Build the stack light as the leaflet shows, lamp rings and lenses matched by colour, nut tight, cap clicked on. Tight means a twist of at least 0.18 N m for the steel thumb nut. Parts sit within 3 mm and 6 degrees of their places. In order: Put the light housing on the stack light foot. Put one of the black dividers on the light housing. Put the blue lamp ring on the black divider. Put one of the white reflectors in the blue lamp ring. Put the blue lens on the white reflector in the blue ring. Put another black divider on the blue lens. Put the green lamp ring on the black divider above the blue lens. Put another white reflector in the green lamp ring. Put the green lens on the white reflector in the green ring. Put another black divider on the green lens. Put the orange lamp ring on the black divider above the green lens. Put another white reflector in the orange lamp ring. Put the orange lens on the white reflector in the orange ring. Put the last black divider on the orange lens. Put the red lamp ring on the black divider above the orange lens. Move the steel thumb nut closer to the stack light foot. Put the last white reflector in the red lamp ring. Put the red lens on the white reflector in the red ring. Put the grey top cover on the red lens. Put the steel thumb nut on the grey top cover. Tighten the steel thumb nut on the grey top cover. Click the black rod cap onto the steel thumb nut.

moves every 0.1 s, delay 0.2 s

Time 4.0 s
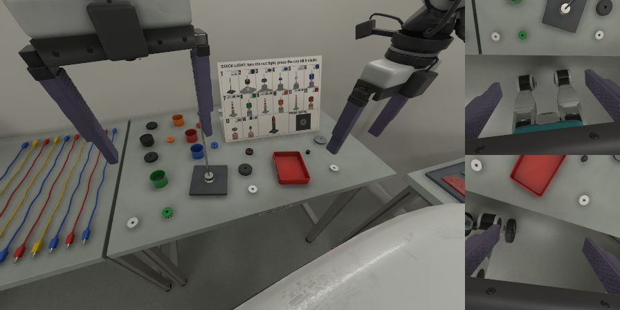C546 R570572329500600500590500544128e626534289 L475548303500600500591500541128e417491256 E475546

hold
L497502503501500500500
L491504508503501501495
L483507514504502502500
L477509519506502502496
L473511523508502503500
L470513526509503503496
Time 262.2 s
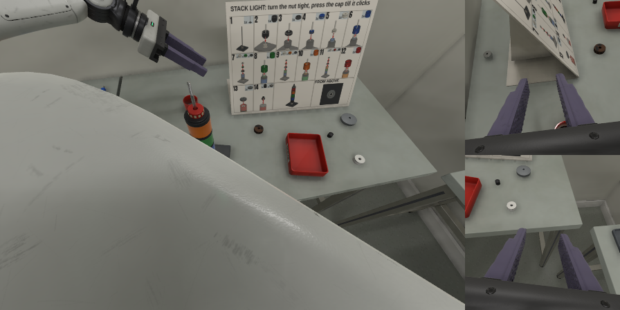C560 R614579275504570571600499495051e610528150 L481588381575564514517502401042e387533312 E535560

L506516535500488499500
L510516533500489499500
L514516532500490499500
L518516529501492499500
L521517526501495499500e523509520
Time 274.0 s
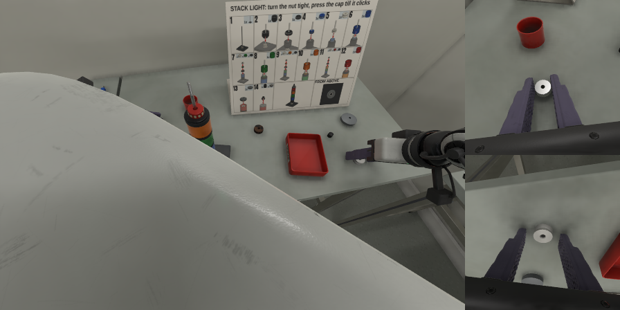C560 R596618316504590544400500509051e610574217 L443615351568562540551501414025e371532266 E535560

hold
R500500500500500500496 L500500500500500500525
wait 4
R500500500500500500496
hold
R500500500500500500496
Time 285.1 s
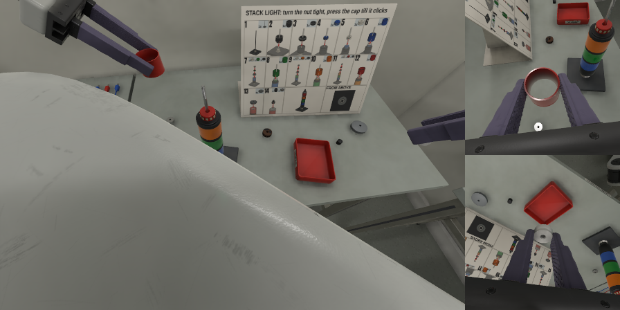C560 R577560296478590538414500448027e622541218 L460561344571571504505501400049e373522278 E535560

R499500501 L513500504500503500500 B500500518
R499500501500499500500 L515500503501503500500 B500500519
R499500501 L516500503501503500500 B500500519
R499500501 L516500503500504500500 B500500520
R499500501 L517500503500504500500 B500500521
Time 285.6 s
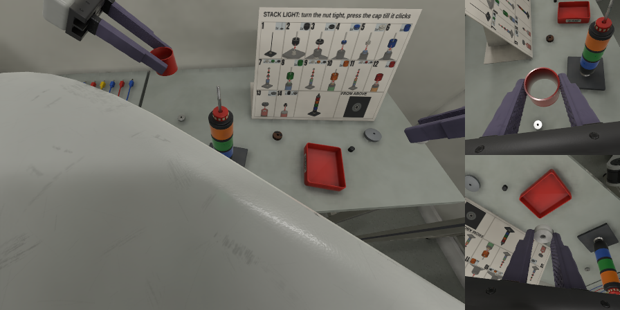C560 R576560297477590537415500447027e621541219 L468561346571571500499502400049e375523286 E535560

R499500502 L517500503500504500500 B500500522
L518499503500504500500 B500500523
R499500501500499500500 L519500502500504500500 B500500523
L520500502500504499500 B500500523
L520500502500504499500 B500500523
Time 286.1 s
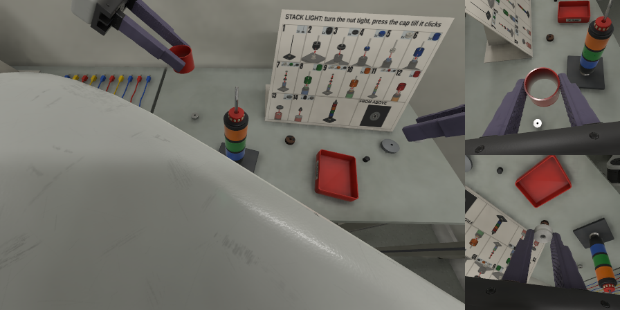C560 R575560297477590537415500447027e621541219 L478561347570571494490501400049e379526298 E535560

L520500502500505500500 B500500524
R499500501 L520500501500505500500 B500500524
L521500500500504500500 B500500524
L521500500500504500500 B500500524
L521499500500505500500 B500500524
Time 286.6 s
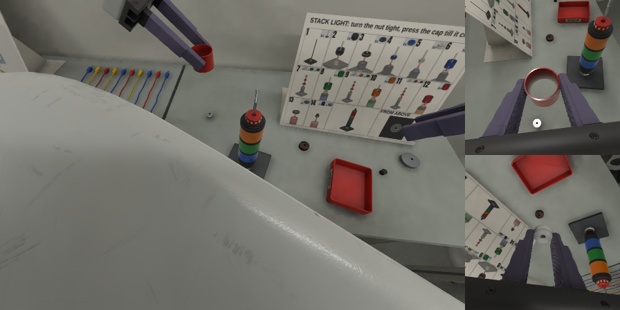C560 R575560298477590537415500447027e621541218 L488561348570571488482501402049e384529308 E535560

L521500500500505500500 B500500524
L521500500501504500500 B500500523
R500499499 L521500499501504499500 B500500523
R501499499 L521500498500505499500 B500500523
L520500498500505500500 B500500522
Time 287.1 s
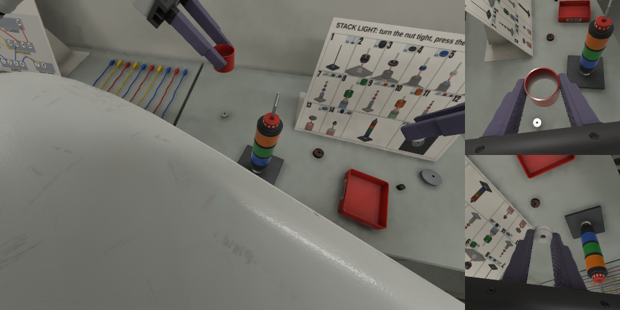C560 R575560298477590537415500447027e621541219 L500561347568571483474502404049e393534320 E535560

R501501499 L520499498500504500500 B500500521
L519500498500504500500 B500500520
R501500499500501500500 L519500497500504500500 B500500519
L518500497500504500500 B500500519
R501500499 L517500497500504500500 B500500518
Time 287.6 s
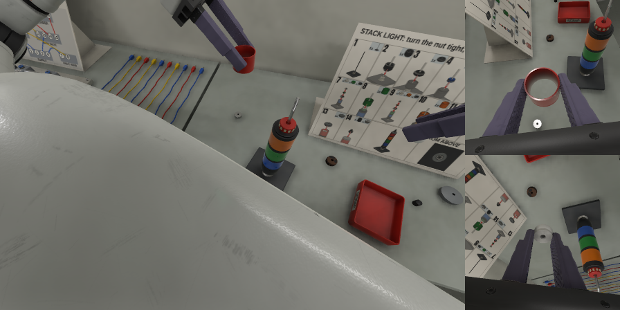C560 R575560297477590537415500447027e621541219 L512561346566571476464501407049e404538329 E535560

R501500499 L516500497500504500500 B500500516
R502500498 L515500497500503500500 B500500515
R502500498500501501500 L514500496500503500500 B500500515
L513500497500503500500 B500500513
R501500499 L512500497500503500500 B500500512
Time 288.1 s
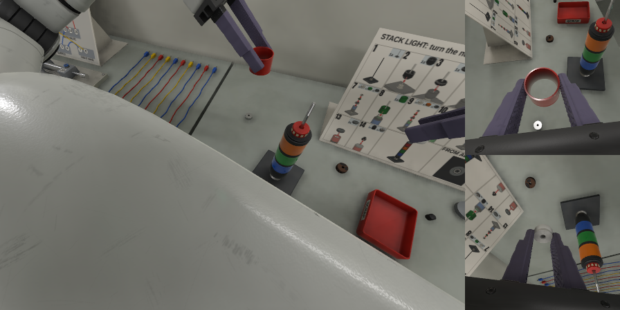C560 R576560296477590537415500448027e621541218 L520561344564571471458501409049e412539334 E535560

R502500498 L512500497 B500500510
R502500498500501500500 L510500497500502499500 B500500509
R501500498 L509500497500502499500 B500500508
R501500499 L508500498500502500500 B500500507
R502500498 L507500499 B500500505
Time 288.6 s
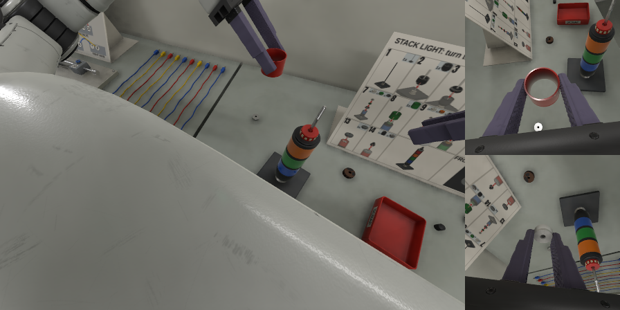C560 R577560296477590538414500449027e622542217 L527561342563570468454501411049e419541337 E535560

R502500498500501500500 L506500498500501500500 B500500503
R502500498 L504500498500502500500
R502500498 L503500499
R501500498 L503500499
hold
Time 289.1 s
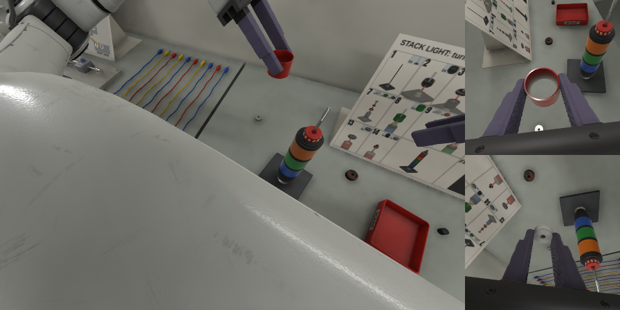C560 R578560295478590538414500450027e622542216 L529561342562571466451501413049e422541338 E535560

R500500499500501500500 L501499500
hold
L500500500
hold
hold
E499499
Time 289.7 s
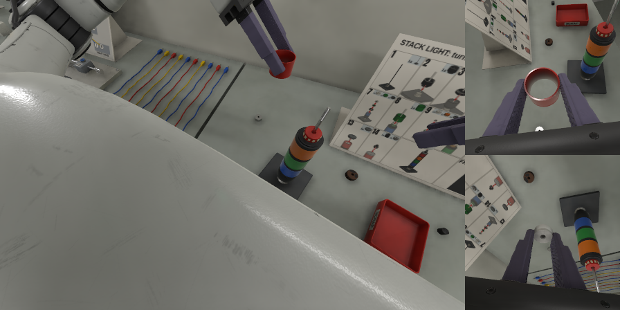C560 R578560294478590538413500450027e622542215 L530561342562571466451501413049e423541339 E535560

E486497
E459492
E426485
E399480
E386477
E391478
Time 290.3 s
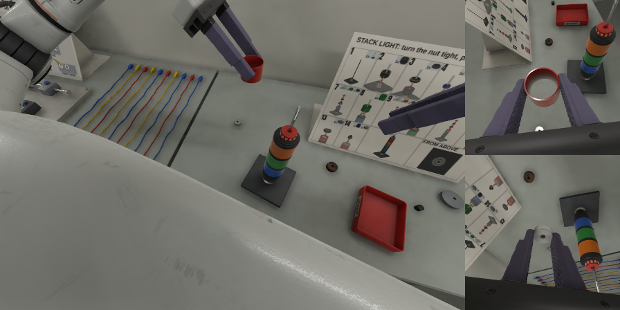C558 R565561308471590533425500434027e624542239 L508562345568571479470501405049e404542320 E523558

E414483
E448490
hold
hold
hold
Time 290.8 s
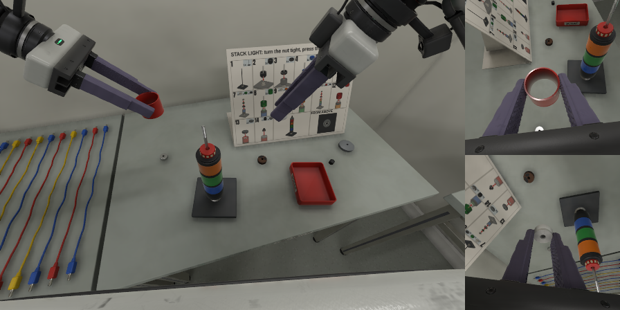C552 R523562328459590515465500406027e607544295 L456563334569571513518501402049e375543263 E495552

hold
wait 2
R497497498
R493493495500499500500
R488489492500498500500
R485486490500498500500e489485508
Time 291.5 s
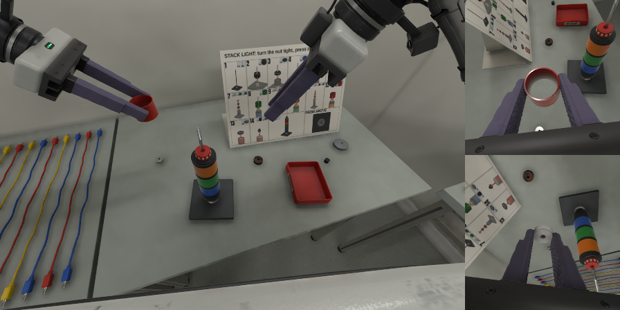C552 R520561327458590515466500406027e605543297 L455563333569571514519501402049e375543262 E495552

R481483488500497500500e490479508
R480482487500497500500e486480509
R479482487500497500500
R479482487500497501500
R478485486500497501500e484479506
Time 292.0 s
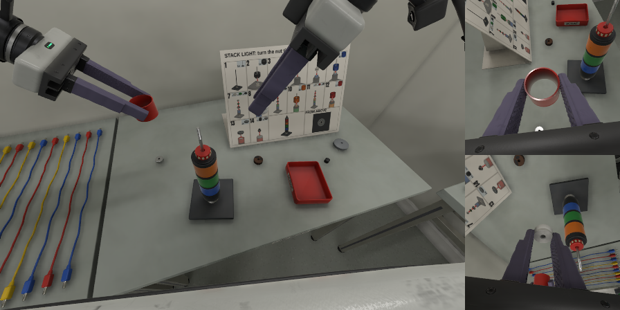C552 R510552320458590513471500404027e598534302 L455563333569571514519501402049e375543262 E495552

R476487486500497500500e486476504
R474492486500497500500
R473497487
R475501488500498501500
R477505489500498501500
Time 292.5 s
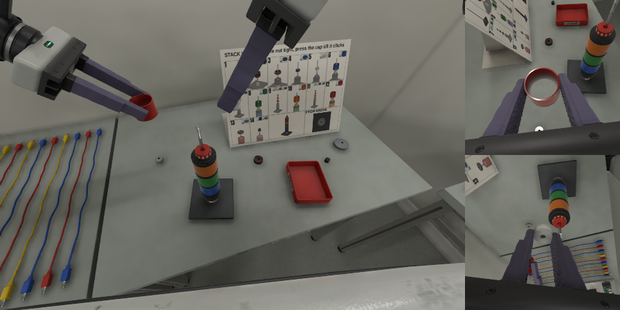C552 R496546313458590511476500403027e587524306 L455563333569571514519501402049e375543262 E495552

R480506492
R484505494500499500500
R488504495
R492503496
R496501498
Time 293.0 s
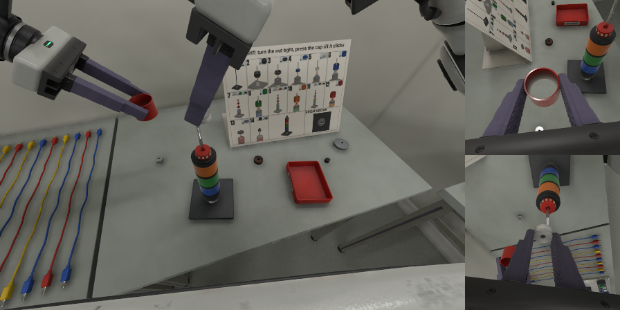C552 R486548308457590510478500402027e579523308 L455563333569571514519501402049e375543262 E495552

hold
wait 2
R500501500
R500502500
R500503500
R500503500
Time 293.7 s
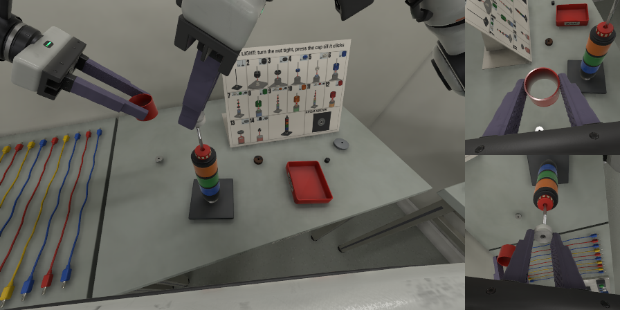C552 R485549308457590510478500402027e578523308 L455563333569571514519501402049e375543262 E495552

R500503500
R500503500
R500504500
R500505500
R500505500
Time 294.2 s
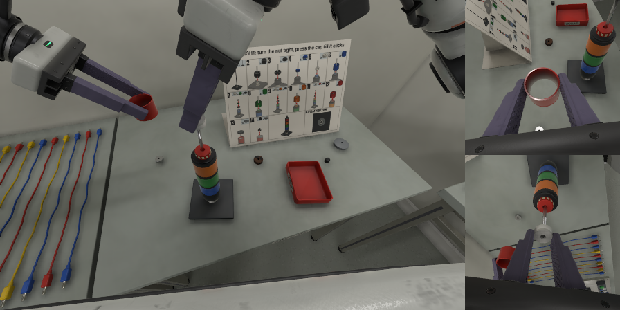C552 R485550308457590510478500402027e579524308 L455563333569571514519501402049e375543262 E495552

R500505500
R500505500
R500505500
R500505501
R500505501
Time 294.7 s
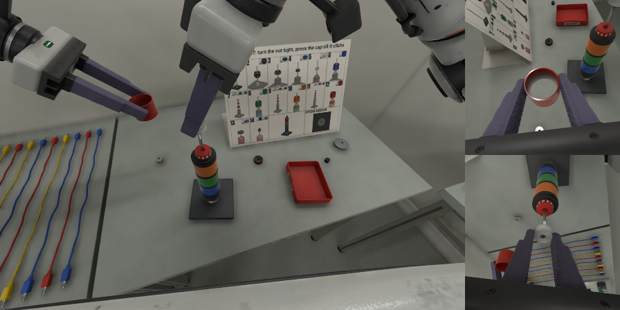C552 R485553308457590510478500402027e579526308 L455563333569571514519501402049e375543262 E495552

R500505500
R500505500
R500505500
R500505500
R500505500
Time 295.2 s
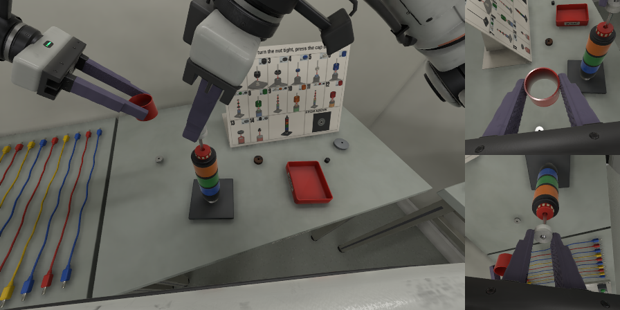C552 R485556308457590510478500402027e580528308 L455563333569571514519501402049e375543262 E495552

R500505500
R500505500
R500505500
R500505500
R500504500
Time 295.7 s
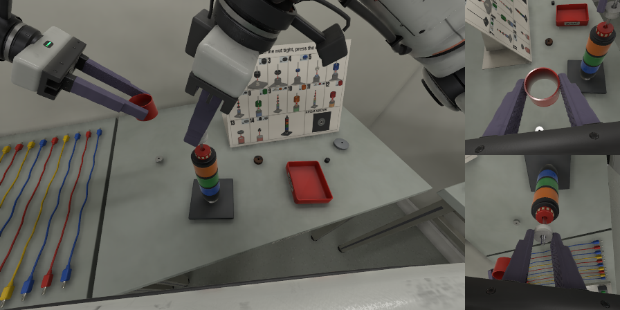C552 R485559308457590510478500402027e580530308 L455563333569571514519501402049e375543262 E495552

R500503500
hold
hold
hold
R500502500
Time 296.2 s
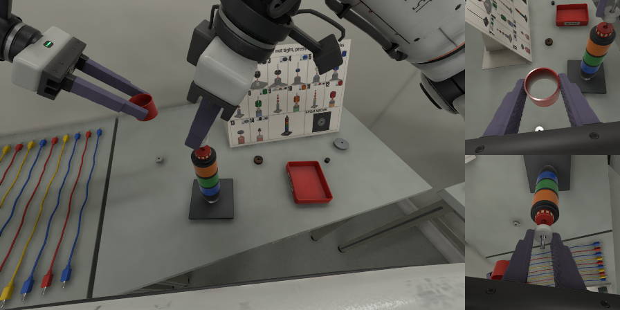C552 R485560308457590510478500402026e581530308 L455563333569571514519501402049e375543262 E495552

R500505500
R500507500
R500507500
R500506500
R500505500
hold
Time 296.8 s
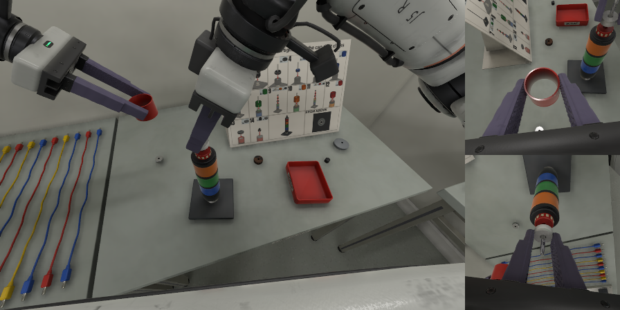C552 R485563308457590510478500402026e581532308 L455563333569571514519501402049e375543262 E495552

hold
hold
R500501500
R500502500
hold
R500502500
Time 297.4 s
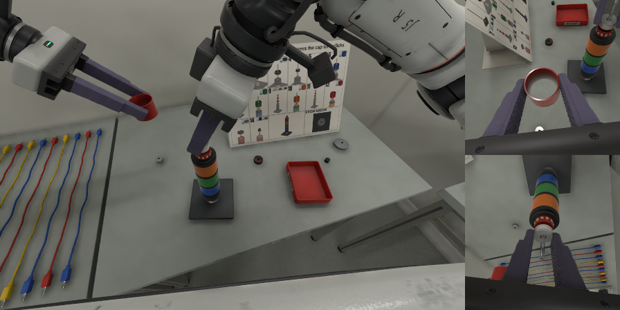C552 R485565308457590510478500402026e582533308 L455563333569571514519501402049e375543262 E495552

R500502500
R500502500
R500502500
R500502500
hold
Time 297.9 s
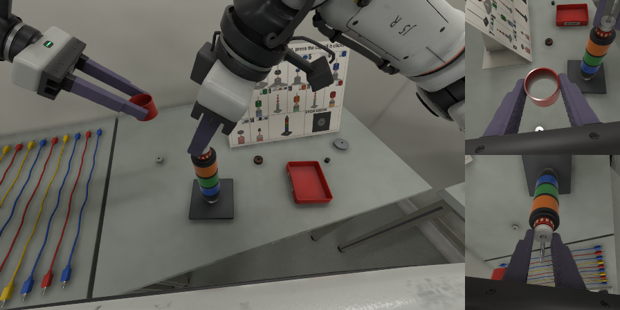C552 R485566308457590510478500402026e582533308 L455563333569571514519501402049e375543262 E495552

R500501500
R500502500
R500503500
R500500500
hold
hold
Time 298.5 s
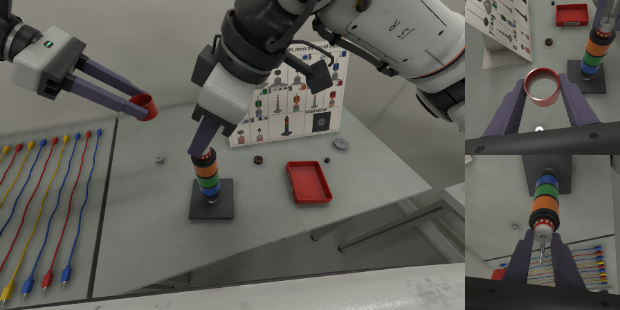C552 R485566308457590510478500402026e582534308 L455563333569571514519501402049e375543262 E495552

hold
hold
hold
R500500500500500500524
hold
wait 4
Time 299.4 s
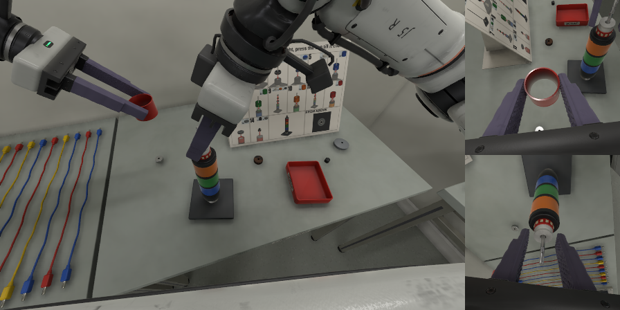C552 R485566308457590510478500402050e582534308 L455563333569571514519501402049e375543262 E495552

R506499498
R514498496
R522497495
R528496495
R533496495
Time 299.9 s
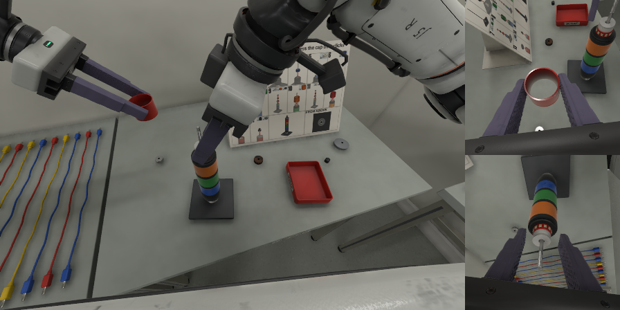C552 R489566307457590510478500402050e585534308 L455563333569571514519501402049e375543262 E495552

R537498497499502500500
R537501505499507500500 L502496498
R536504513500510499500 L505492496
R535506516500511499500 L508487494
R535508518500512500500 L510484492500501500500
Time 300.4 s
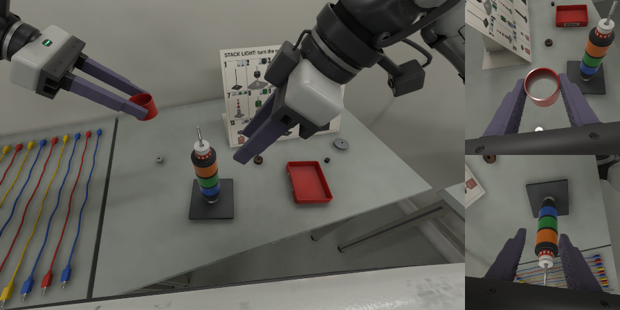C552 R508565307457590513471500404050e602536300 L455561333569571514519501402049e375543262 E495552

R534508519500512500500 L512481490
R534508518500512499525 L513478490500501500500
R534508518500513499500 L513478490
R534509519500513500500 L513478489500501500500
R534509519500513500500 L514479489
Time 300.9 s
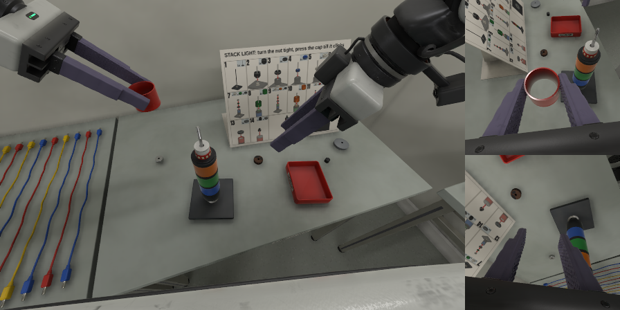C552 R530569318462590523448500415059e620539284 L462550327569571513518501402049e376539265 E495552

R534509519500513499500 L515480489500501500500
R533510519500512499500 L516481488
R533511519500512500500 L517484486500501499500
R533512518500512500500 L519487485500502499500e504490505
R532513518501512500500 L520489484
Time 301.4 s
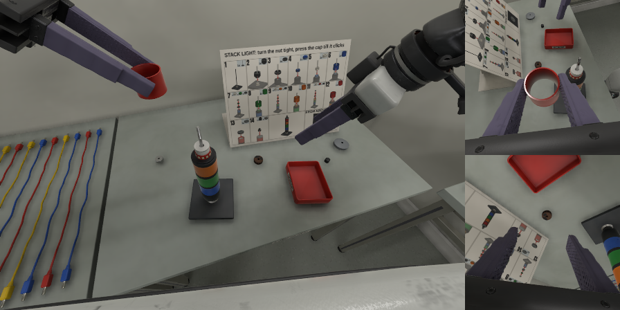C552 R549575328469590531429499429075e629540271 L471540320570571513516501401049e379534269 E495552

R531514518501512499500 L521493484500501500500
R530516519500511499500 L522497484
R530517519500511500500 L522499484499502500500
R530517518500511500500 L522501483
R530517518500511500500 L520507485500501499500
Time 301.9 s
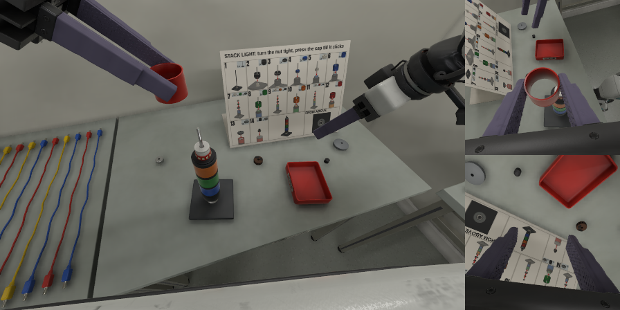C552 R567584338476590537415499447075e634541262 L483537311570571510514501401049e382531273 E495552

R529518518500511500500 L515515488
R528519518501510499500 L508523493500501500500
R529519518501510499500 L502526498
R530519518500511500500 L500527500
R529520518500511500500 L499527500e494511492
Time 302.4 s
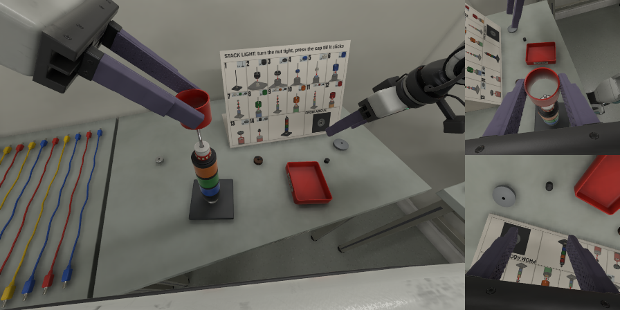C552 R583594348484590541406500465075e635542259 L489546306570571510512501401049e382535273 E495552

R526523518501509500500 L499526500e494510492
R523525517501508499500e499504503 L499524501e495510493
R517528513500506499500 L500520501
R510528510 L500516500
R505527505500501500500 L500513500
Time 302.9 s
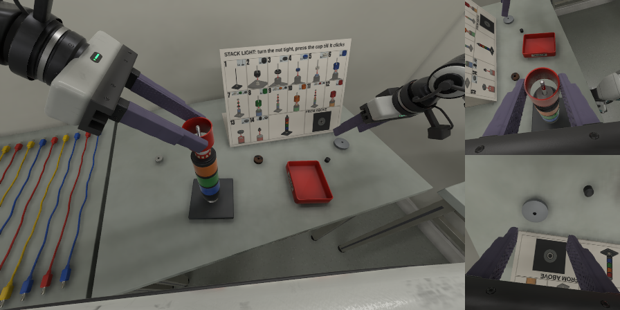C552 R597607357491590543402500481075e634544260 L489559306570571509512501401049e379540269 E495552

R504522504 L500509500
R502517503 L499505499
R501512502
R500506501 L500500500
hold
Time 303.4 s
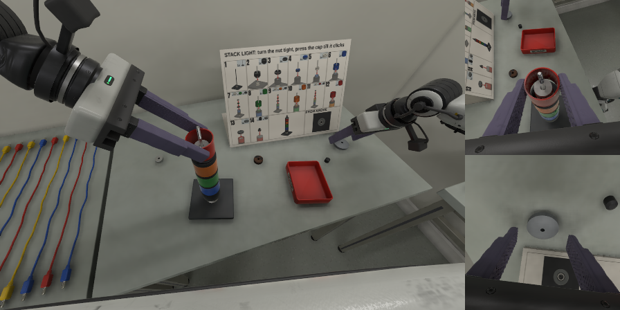C552 R599618359492590543402500481075e633547262 L489563306570571510512501401049e379542268 E495552

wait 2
R500500500 L500501500
R500502500 L501502500
R501503501 L501504500
R501504501 L500504500
R501504500 L500503500
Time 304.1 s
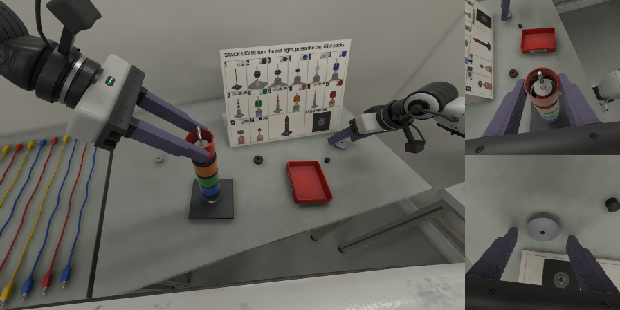C552 R599619359492590543402500482075e633547262 L489564306570571510512501401049e379543268 E495552

R501503500 L500502500
R501502500 L500502500
L500502500
L500502500
L500503500
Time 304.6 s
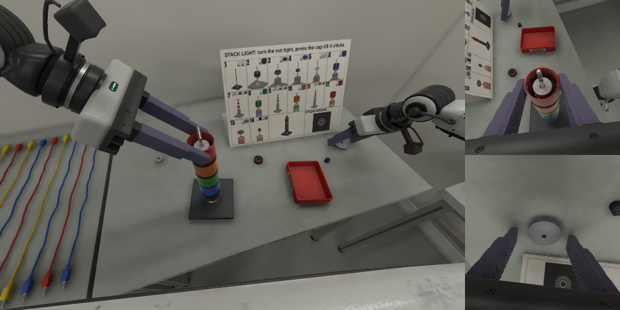C552 R599621360492590543402500482075e633548262 L489565306570571509512501401049e379543268 E495552

L500503500
L500502500
L500502500
hold
L500500500
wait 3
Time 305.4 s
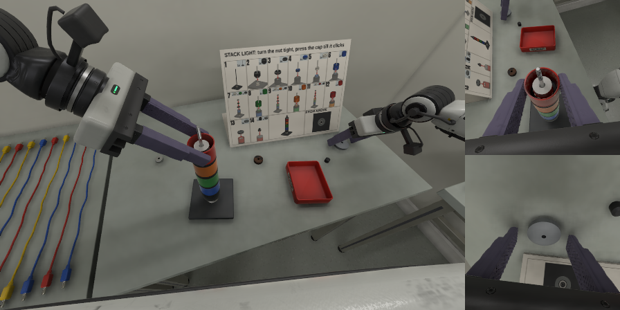C552 R599621360492590543402500482075e633547262 L489566306570571510512501401049e379544268 E495552

hold
hold
L500500500500500500519
R500501500500500500496
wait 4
R499500500500500500496
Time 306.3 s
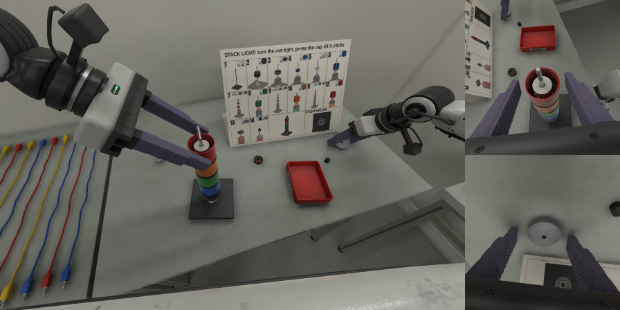C552 R599621360492590543402500482072e633548262 L489566306570571510512501401068e379544268 E495552

hold
R500500500500500500496
hold
R500500500500500500496
hold
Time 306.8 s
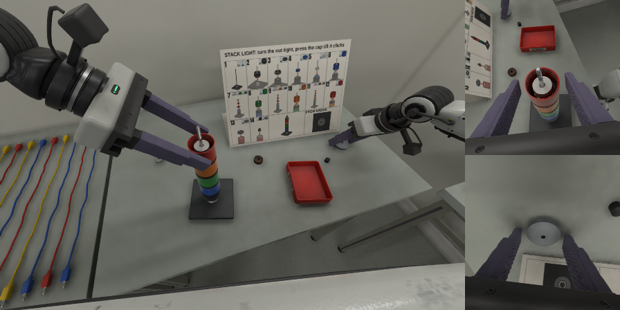C552 R599621360492590543402500482063e633548262 L489566306570571510512501401068e379544268 E495552

R500500500500500500496
hold
R500500500500500500496
hold
R500500500500500500496
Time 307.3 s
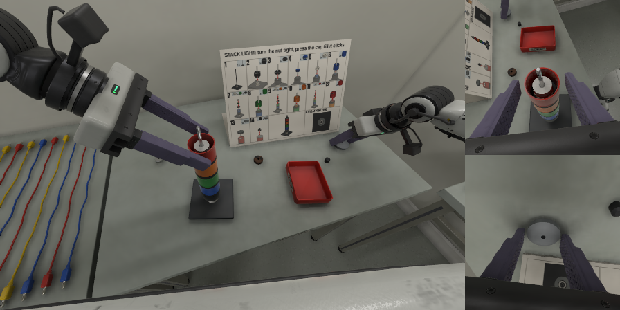C552 R599621360492590543402500482051e633548262 L489566306570571510512501401068e379544268 E495552

hold
R500500500500500500496
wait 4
R500493499 L495500499
R500486498500499500500 L488499498
R499477498500498500500 L481498497
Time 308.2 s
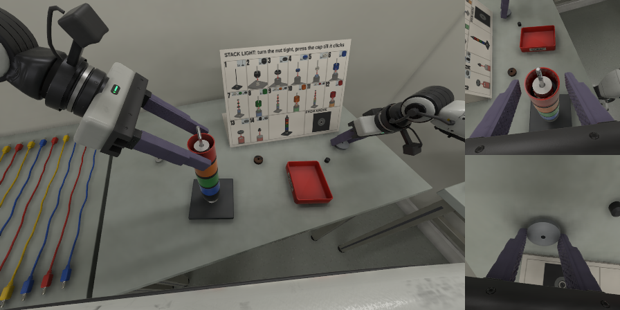C552 R599620359492590543402500481048e633547262 L488566306570571509512501401068e378544267 E495552

R498471497500497500500 L477498497
R495467495500496500500 L472500498500499501500
R492464494500496500500 L469503500499499503500
R486466491499494500500 L471509505498497506500
R480470488499492500500 L475515513497495508500
